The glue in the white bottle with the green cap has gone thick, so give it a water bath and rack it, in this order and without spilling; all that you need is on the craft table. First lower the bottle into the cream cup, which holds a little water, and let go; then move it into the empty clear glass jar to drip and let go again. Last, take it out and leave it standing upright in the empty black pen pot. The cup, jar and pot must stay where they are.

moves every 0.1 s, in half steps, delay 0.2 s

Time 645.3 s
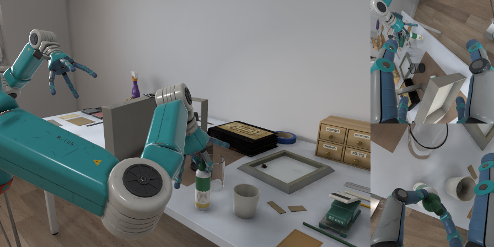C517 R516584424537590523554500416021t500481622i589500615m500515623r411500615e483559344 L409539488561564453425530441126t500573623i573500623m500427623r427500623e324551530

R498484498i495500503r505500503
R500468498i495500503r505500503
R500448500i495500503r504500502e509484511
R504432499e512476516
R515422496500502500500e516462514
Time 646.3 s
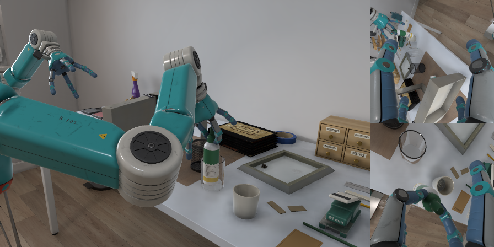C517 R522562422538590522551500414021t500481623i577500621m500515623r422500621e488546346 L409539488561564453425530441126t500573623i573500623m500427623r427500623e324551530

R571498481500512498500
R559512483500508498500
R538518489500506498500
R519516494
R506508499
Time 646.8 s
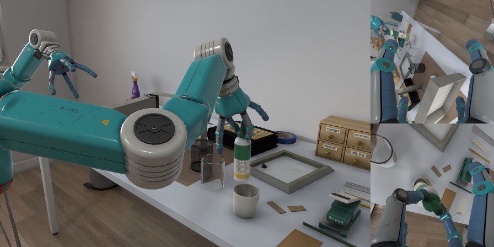C517 R541559418540590519542500409021t500481623i575500622m500515623r424500622e490541348 L410539488561564454425530441126t500573623i573500623m500427623r427500623e324551530

R500500498
hold
hold
R498510500
R498526498
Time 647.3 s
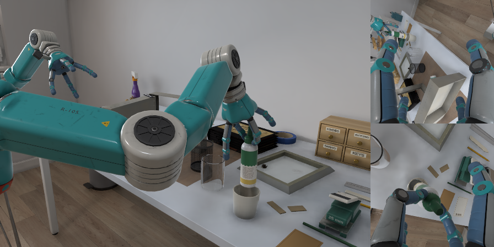C517 R544562417541589518541500409021t500481623i575500621m500515623r424500622e490542348 L410539488561564453425530441126t500573623i573500623m500427623r427500623e324551530

R498546498
R498558498e487538490
R498558498e489536495
R498548498
R498534498
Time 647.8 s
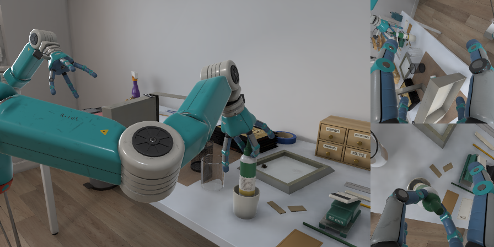C517 R544572417541589518541499409021t500481623i575500621m500515623r424500622e488547347 L409539488561564453425530441126t500573623i573500623m500427623r427500623e324551530

R498524500
R498516500
R498510498
R498504498
R498500500502500500500
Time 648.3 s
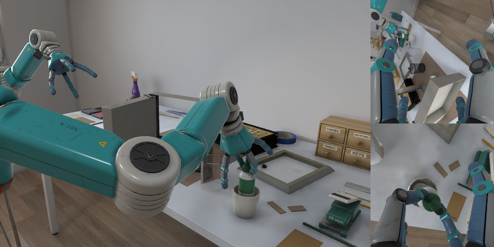C517 R544582417541589518541499409021t500481623i575500621m500515623r424500622e487551346 L410539488561564453425530441126t500573623i573500623m500427623r427500623e324551530

hold
R498500498500500500500
Rt500512495m500484492
Rt500504499m500494498
Rt500499500m500501500
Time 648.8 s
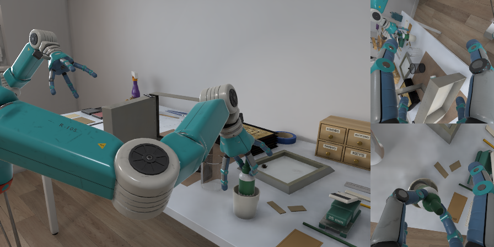C517 R544583417541589519541500409021t500481623i575500621m500515622r424500622e486552345 L409539488561564453425530441126t500573623i573500623m500427623r427500623e324551530

Rt500498500m500502500
Rt500497500m500503500
Rt500496500m500504500
Rt500488500i510500495m500514500r490500495
Rt500487500i513500493m500516500r488500493
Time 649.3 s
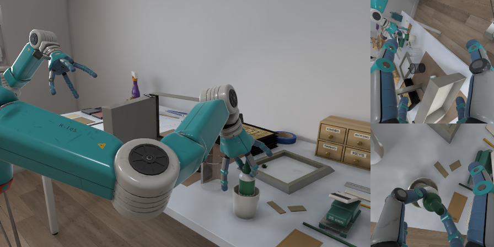C517 R544583417541589518541500409026t500479623i575500621m500518623r424500622e486552345 L410539488561564453425530441126t500573623i573500623m500427623r427500623e324551530

R500496500t500490500i516500491m500514500r489500493
Ri511500493r489500492
Ri508500495r490500492
Ri506500495r490500492
Rr494500495
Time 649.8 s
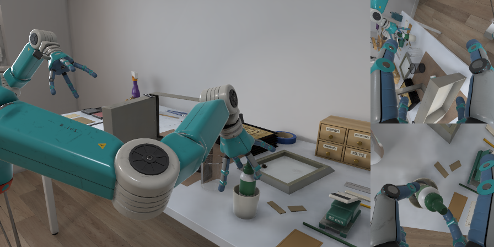C517 R544583417541589518541500409055t500465623i590500614m500534623r414500617e486552346 L409539488561564453425530441126t500573623i573500623m500427623r427500623e324551530

Rr497500497
hold
Ri501500499r499500499
hold
Rt500505500m500496500
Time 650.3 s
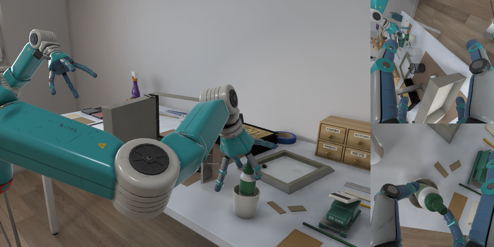C517 R544583417541589519541500409057t500465623i595500609m500535623r406500610e486552346 L409539488561564453425530441126t500573623i573500623m500427623r427500623e324551530

R500496498m500495500
Rt500505500m500491500
R502494498t500505500m500495500
Rt500505500m500495500
R500496498t500505500m500495500
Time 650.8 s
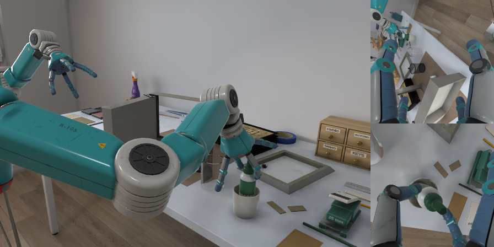C517 R544583417541589519541500409048t500469623i596500608m500531623r406500610e486552346 L409539488561564453425530441126t500573623i573500623m500427623r427500623e324551530

Rt500505500m500495500
Rt500505500m500495500
Rt500505500m500495500
Rt500505500m500495500
Rt500505500m500495500
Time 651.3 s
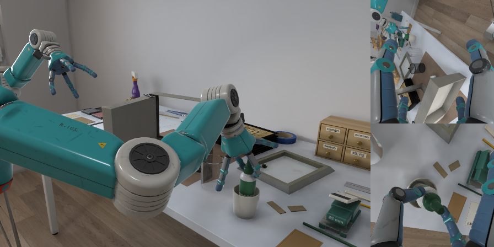C517 R544582417541589519541500409034t500477623i596500608m500524623r405500610e486552346 L409539488561564453425530441126t500573623i573500623m500427623r427500623e324551530

Rt500505500m500495500
Rm500495500
Rt500504498i500500501m500494497
Rt500510494i497500503m500485492r501500501
Rt500516491i495500504m500478487r504500503
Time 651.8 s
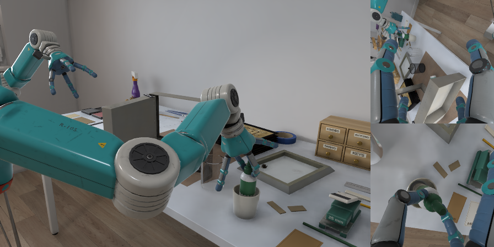C517 R544582417541589519541500409024t500482624i596500608m500519624r405500610e486552346 L409539488561564453425530441126t500573623i573500623m500427623r427500623e324551530

Rt500516491i493500506m500478487r506500505
Ri493500505r506500505
Ri495500503r505500504
Rr505500503
Ri499500500
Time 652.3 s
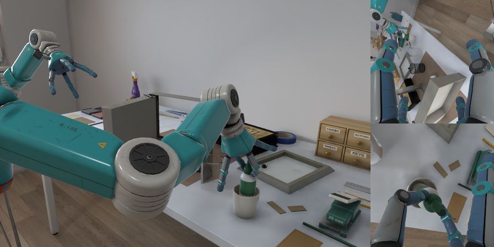C517 R544583417541589518541500409021t500483623i589500615m500517623r410500614e486552346 L410539488561564453425530441126t500573623i573500623m500427623r427500623e324551530

R498494500
R498480500r505500503
R498464498
R500440498r506500503
R500424500
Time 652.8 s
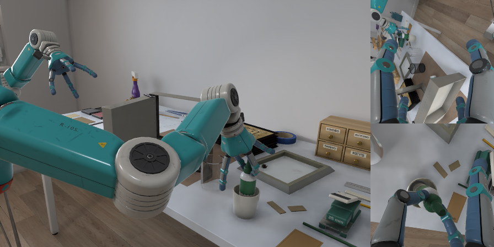C517 R544581417541589518541500409021t500483623i581500620m500517623r416500617e487551346 L410539488561564453425530441126t500573623i573500623m500427623r427500623e324551530

R498418504500498500500
R493424511500496500500i504500498m500478488r503500501
R482432530500494500500e510478534
R473440551500490500500
R465454570500484500500
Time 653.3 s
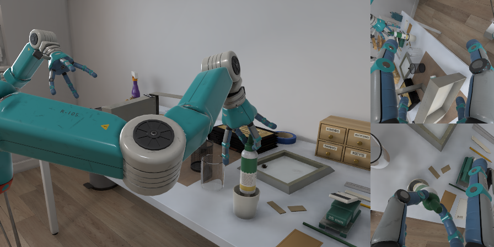C517 R544563418541589519542500409021t500483623i581500620m500517623r422500621e489542348 L410539488561564453425530441126t500573623i573500623m500427623r427500623e324551530

R457464581500482498500
R453478587500482498500
R455488587502480500500
R457498581502482500500e492506562
R463506568502486500500
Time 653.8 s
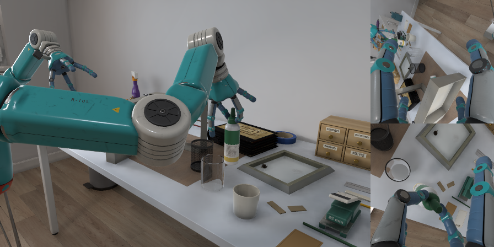C517 R534552437539589525555499416021t500483623i585500618m500517623r424500621e491538364 L410539488561564454425530441126t500573623i573500623m500427623r427500623e324551530

R474512545502490500500
R485514524500494498500
R495508507
R498500502
hold
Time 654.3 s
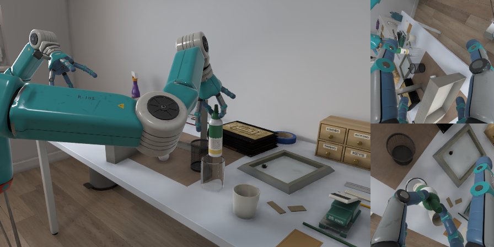C517 R526555454535589530564500423021t500483623i585500618m500517623r424500621e489540375 L410539489561564454425530441126t500573623i573500623m500427623r427500623e323551530

hold
R498508498
R496524498
R494544497
R494558497
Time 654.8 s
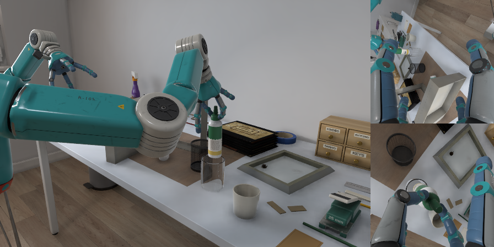C517 R526557454536589530564500424021t500483623i585500618m500517623r424500621e489541375 L410539488561564453425530441126t500573623i573500623m500427623r427500623e323551530

R496566498
R498564498
R498556498e491534493
R498544498e490530497
R498528498
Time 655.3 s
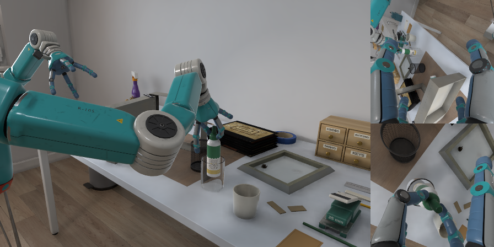C517 R525573454535589530564500424021t500483623i585500618m500517623r424500621e488549372 L410539488561564453425530441126t500573623i573500623m500427623r427500623e323551530

R498514500
R498504500
R498502498
R498502498500500502500
hold
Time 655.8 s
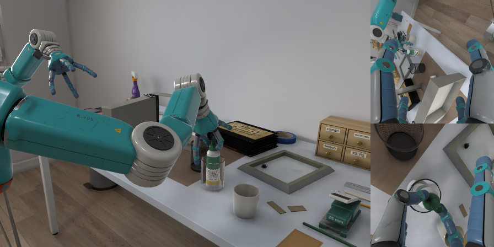C517 R525580454536588530564500424021t500483623i585500618m500517623r424500621e486553371 L409539488561564453425530441126t500573623i573500623m500427623r427500623e323551530

R500496498500500500500
hold
R498498500
hold
R498496498
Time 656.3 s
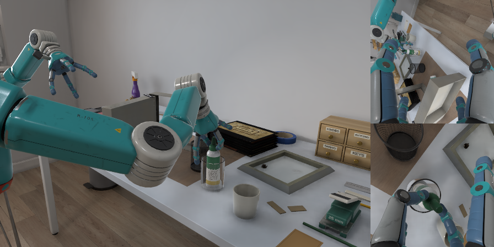C517 R525580454536588530565500424021t500483623i585500618m500517623r424500621e486553371 L410539488561564453425530441126t500573623i573500623m500427623r427500623e323551530

R500496498
hold
hold
hold
Rt500512494i499500500m500483491
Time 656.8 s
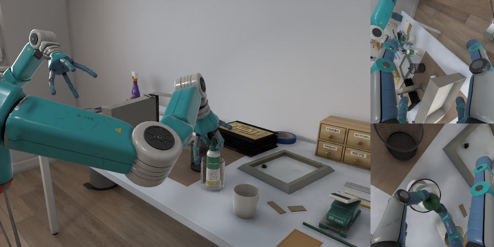C517 R525580454536589530565500424021t500483623i585500618m500517623r424500621e486553371 L410539488561564453425530441126t500573623i573500623m500427623r427500623e323551530

Rt500504498i499500500m500494497
Rt500499500i501500500m500501500
Rt500498500i501500500m500502500
Rt500497500i501500500m500503500
Rt500496500m500504500
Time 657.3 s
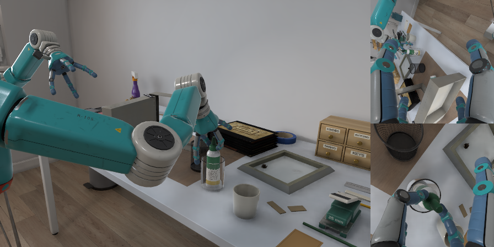C517 R525580454536589530565500424023t500482623i583500618m500518623r424500621e486553371 L410539488561564453425530441126t500573623i573500623m500427623r427500623e323551530

Rt500488500i505500496m500512500r491500495
Rt500485500i508500494m500514500r488500493
Rr485500491
Rr488500492
Rr491500493
